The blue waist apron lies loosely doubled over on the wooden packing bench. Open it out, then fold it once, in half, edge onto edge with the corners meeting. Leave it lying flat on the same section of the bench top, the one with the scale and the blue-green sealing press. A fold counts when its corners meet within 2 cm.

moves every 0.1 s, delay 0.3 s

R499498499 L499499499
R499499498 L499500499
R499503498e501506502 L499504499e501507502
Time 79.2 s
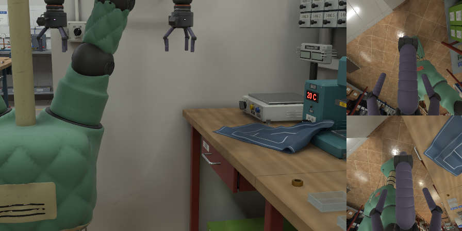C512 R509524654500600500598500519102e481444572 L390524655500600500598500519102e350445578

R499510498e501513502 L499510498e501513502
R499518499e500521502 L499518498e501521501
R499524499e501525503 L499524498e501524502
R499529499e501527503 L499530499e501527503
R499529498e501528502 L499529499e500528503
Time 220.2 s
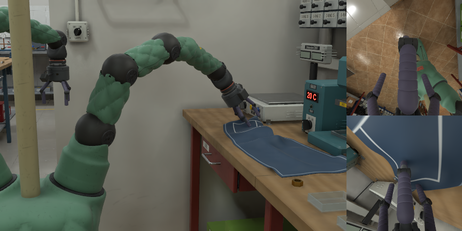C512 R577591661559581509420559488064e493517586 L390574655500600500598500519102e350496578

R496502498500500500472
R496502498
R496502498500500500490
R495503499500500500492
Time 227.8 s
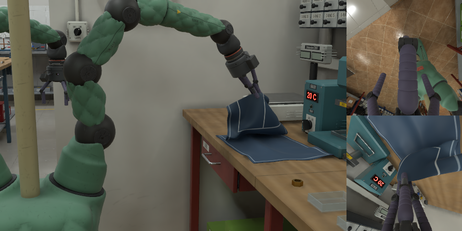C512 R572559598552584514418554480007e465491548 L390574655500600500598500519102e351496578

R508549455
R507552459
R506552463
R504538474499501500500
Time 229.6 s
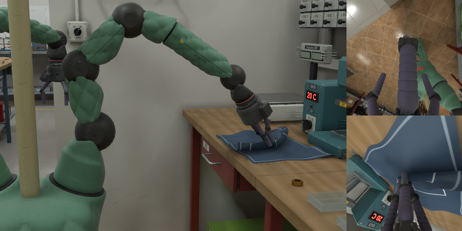C512 R577589573551585513418553480013e469496552 L390574655500600500598500519102e351496578

R504448525500501500526
R506454536
R507459544500501500525
R508462549
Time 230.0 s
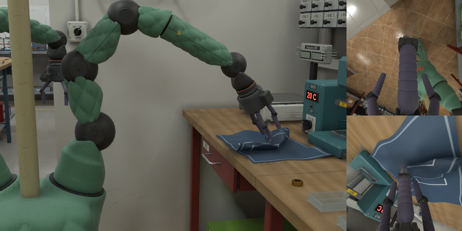C512 R577575574552585513418553480055e465493551 L390574655500600500598500519102e351496578

R508464551501501500521
R508465552
R507467549
R505476535
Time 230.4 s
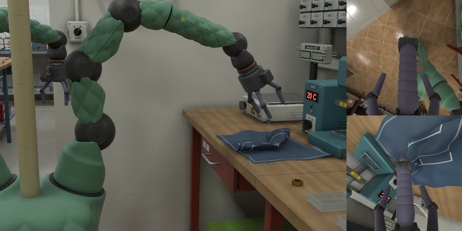C512 R580563588552585512417553480089e469492551 L390574655500600500598500519102e351496578

R502486519
hold
hold
hold
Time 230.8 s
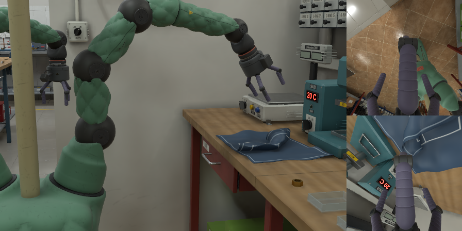C512 R582554603551585512417553481102e475493554 L390574655500600500598500519102e350496578

hold
R495515495500497500469
R491531492500494500460
R487546489500492500460e493506497
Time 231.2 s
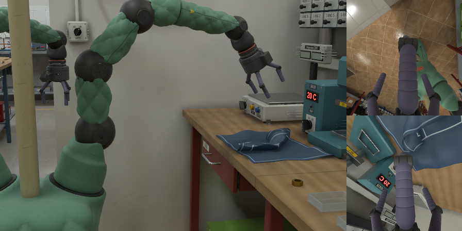C512 R582553604552585512417553481102e475493554 L390574655500600500598500519102e350496578

R487550488500492499460e492508497
R488552488499492499460
R490552489497493499460
R494553491495495498460
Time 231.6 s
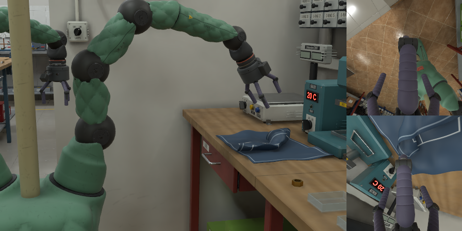C512 R579565602551585516419553475073e473494553 L390574655500600500598500519102e351496578

R497552492494497498469
R499545493493499497500
R500535494493500497500
R499523495488500496500
